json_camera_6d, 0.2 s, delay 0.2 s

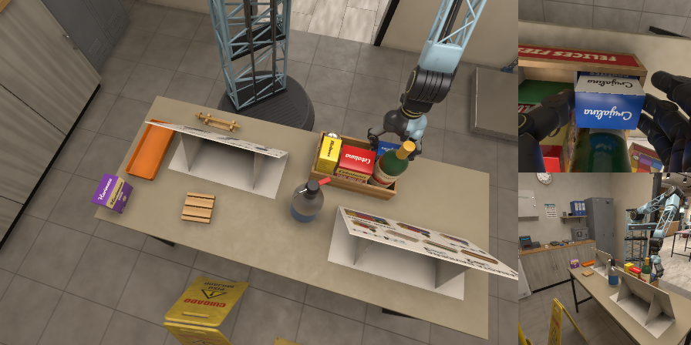R 431 -85 973, 4 49 87, 97 20 -15, 73, tips 0 -44 175, 30 63 178, 0 52 179, -30 51 179. Camera 1003, -4 -38 -92
{"arm": {"position": [0.431, -0.085, 0.973], "rotation": [0.245, -0.851, 0.465, 0.969, 0.196, -0.151], "gripper": 0.073, "thumb": [0.000, -0.044, 0.175], "index": [0.030, 0.063, 0.178], "middle": [0.000, 0.052, 0.179], "ring": [-0.030, 0.051, 0.179]}}

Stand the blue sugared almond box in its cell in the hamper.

{"arm": {"position": [0.431, -0.079, 0.986], "rotation": [0.249, -0.853, 0.459, 0.967, 0.196, -0.162], "gripper": 0.058, "thumb": [0.000, -0.020, 0.170], "index": [0.030, 0.062, 0.178], "middle": [0.000, 0.033, 0.177], "ring": [-0.030, 0.033, 0.177]}}
